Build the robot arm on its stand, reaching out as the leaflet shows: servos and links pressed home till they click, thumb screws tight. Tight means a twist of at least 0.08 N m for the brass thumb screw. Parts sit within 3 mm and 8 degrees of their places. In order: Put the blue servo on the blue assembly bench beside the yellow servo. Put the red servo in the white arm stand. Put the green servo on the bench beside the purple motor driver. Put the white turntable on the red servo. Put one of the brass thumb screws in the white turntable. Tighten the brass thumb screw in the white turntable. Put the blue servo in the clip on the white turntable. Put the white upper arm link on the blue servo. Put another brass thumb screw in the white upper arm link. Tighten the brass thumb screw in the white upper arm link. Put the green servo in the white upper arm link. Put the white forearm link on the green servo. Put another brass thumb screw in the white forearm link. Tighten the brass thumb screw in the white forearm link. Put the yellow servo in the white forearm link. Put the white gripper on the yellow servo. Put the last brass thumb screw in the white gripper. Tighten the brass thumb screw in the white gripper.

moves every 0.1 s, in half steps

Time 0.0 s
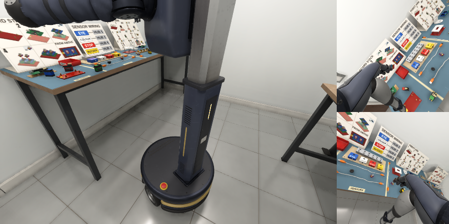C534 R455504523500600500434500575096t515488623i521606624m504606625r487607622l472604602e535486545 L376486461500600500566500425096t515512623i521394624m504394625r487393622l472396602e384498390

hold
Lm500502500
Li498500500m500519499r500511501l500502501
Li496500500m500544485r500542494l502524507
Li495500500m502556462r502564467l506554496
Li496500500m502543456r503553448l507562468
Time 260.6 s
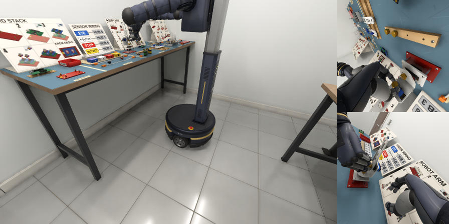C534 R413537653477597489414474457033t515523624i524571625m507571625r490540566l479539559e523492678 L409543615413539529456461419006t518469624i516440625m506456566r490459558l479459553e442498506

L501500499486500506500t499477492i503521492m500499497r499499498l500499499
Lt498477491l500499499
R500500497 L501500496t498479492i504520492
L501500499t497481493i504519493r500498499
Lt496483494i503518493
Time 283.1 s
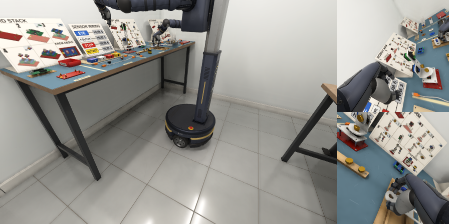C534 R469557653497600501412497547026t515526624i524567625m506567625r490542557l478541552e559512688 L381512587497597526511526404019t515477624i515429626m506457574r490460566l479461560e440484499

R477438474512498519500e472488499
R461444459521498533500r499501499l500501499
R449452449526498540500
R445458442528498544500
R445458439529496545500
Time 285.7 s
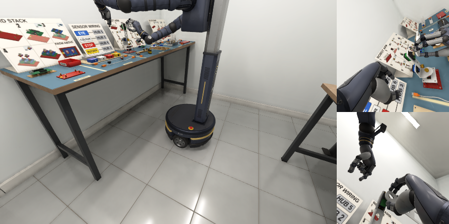C534 R412516609412500548494401489026t515526624i524567625m506567625r490543556l478542551e510519645 L381512587497597526511526404019t515477624i515429626m506457574r490460566l479461560e440484499

R488498505504500496500
R489498503
R493500502
R494500503
R494500503
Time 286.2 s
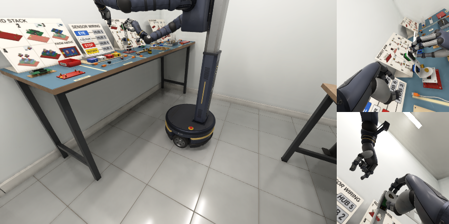C534 R409515610412501548492401487026t515526624i524567625m506567625r490543556l478542551e510518645 L381512587497597526511526404019t515477624i515429626m506457574r490460566l479461560e440484499

hold
hold
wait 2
R499498501501498499500t501517495i499491497m499491497
Rt502521494i499489497m499490497
R499500501503500500500
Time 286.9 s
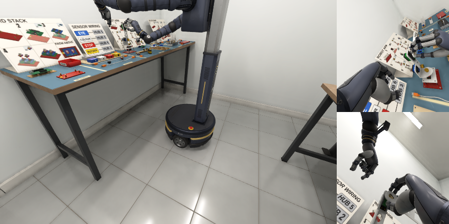C534 R409515610412501547492401486025t515526624i524567625m506566625r490543556l478542551e509518645 L381512587497597526511526404019t515477624i515429626m506457574r490460566l479461560e440484499

Rt502522493
hold
R499500501
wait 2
R499500501501500499500
R499500501503500497500
hold
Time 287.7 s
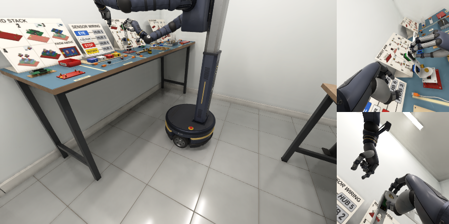C534 R408515610412501547491402485025t516527624i524567625m505566625r490543556l478542551e509518645 L381512587497597526511526404019t515477624i515429626m506457574r490460566l479461560e440484499

hold
hold
Rt500521494i498489497m500490496
R500500500501500499500
hold
R499500501
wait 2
R499500501501500499500
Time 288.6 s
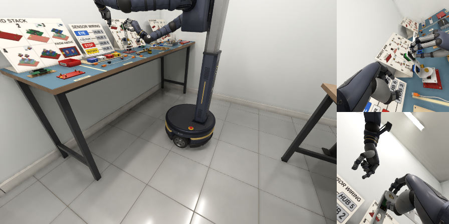C534 R408515610412501547490402483025t516526624i524567625m505566625r490543556l478542551e509518646 L381512587497597526511526404019t515477624i515429626m506457574r490460566l479461560e440484499

hold
R500500503503500500500
hold
hold
R497500503498500496500
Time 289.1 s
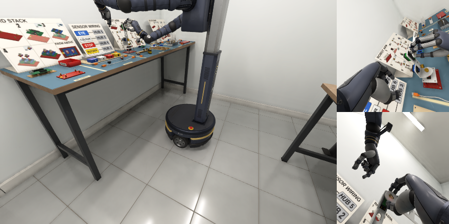C534 R408515610412501547489402482025t516526624i524567625m505566625r490543556l478542551e510517646 L381512587497597526511526404019t515477624i515429626m506457574r490460566l479461560e440484499

R494498503497500494500
Rt499522493
hold
hold
R497498503500500497500
R496498504500500494500
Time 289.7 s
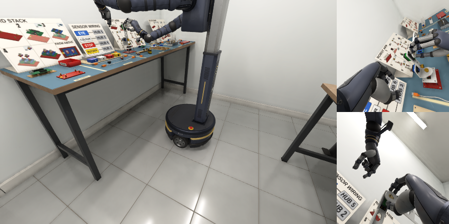C534 R408515610412504547487402484025t516526624i524566625m505566625r490543556l478542551e510517647 L381512587497597526511526404019t515477624i515429626m506457574r490460566l479461560e440484499

hold
hold
hold
R494500503t499522493m501492497
R493500505
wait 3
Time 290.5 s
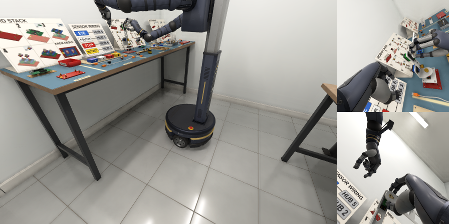C534 R408515610412506547485402484025t516526624i524566625m507566624r490543556l478542551e510517647 L381512587496597526511526404019t515477624i515429626m506457574r490460566l479461560e440484499

R497500503501500501500
R501502501503500506500
R503502500503500506500
R504500498503500506500
R504500498
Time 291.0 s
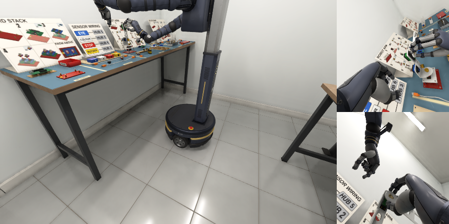C534 R409515610412501547489402482025t516526624i524567625m507566625r490543556l478542551e510518647 L381512587497597526511526404019t515477624i515429626m506457574r490460566l479461560e440484499

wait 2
Rt499511497i499494499m500496499
Rt500499500i500499500m500499500
Rt500498500i500501500m500501500
Rt500497500i500503500m500503500
R500500497t500497500i500504500m500504500e497494500
Rt499493500i500508500m500508500r500499502l500499501e497494500
R500500500t499494500i500506500r501497503l501497503
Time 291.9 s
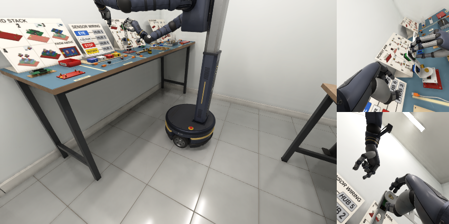C534 R409515610412501547489402482035t516521624i524572626m507571625r490542556l478542551e509517646 L381512587497597526511526404019t515477624i515429626m506457574r490460566l479461560e440484499

Rt499496500r500498506l500499504
Rr500499504l501499503
Rr500500503l501499506
R515496495500500497500r500501504
R542490484497500494500
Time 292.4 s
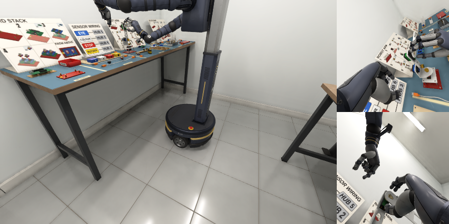C534 R410515609412501547488402482044t515517624i524576625m507576625r490540562l479539558e510517647 L381512587497597526511526404019t515477624i515429626m506457574r490460566l479461560e440484499

R551476492489500482500r500500502 L516504501499498499500t501496499i500504499
R538456521480498463500r500500502e523476564 L545512501494496497500t501492498i501508498m500500498r500500498l500499498
R521442543476496452500e519458571 L572524501491492498500t500497500i500503500m500499500r500500499l500499500
R510438552473496449500r500500501e516450563 L592534502490490499500t500495499i500505499m500500499r500500499l500500499
R501438555472496448500t500505500i500495500m500496500e510440555 L601540510489490498500t501493499i501507499m500500497r500500497l500500498
